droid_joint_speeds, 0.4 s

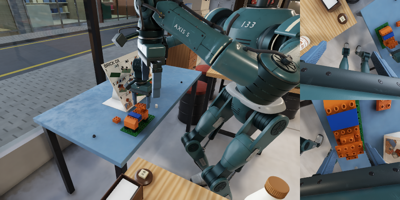R joints 66 32 -82 90 -109 86 13, 476 -135 104, -1 0 -100, 70 -71 -1, 69. L joints 86 30 -61 84 83 -116 51, 512 169 359, 0 0 -100, 0 -100 0, 110. Torso joints 375. Base. Camera 634 619 575, -23 -84 -50, -97 26 0

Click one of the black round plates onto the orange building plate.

[0.03, 0.01, 0.01, 0.03, 0.02, 0.03, 0.01, 0.29, 0.00, 0.00, 0.00, 0.00, 0.00, 0.00, 0.00, 0.00, 0.000, 0.000, 0.000, 0.000]
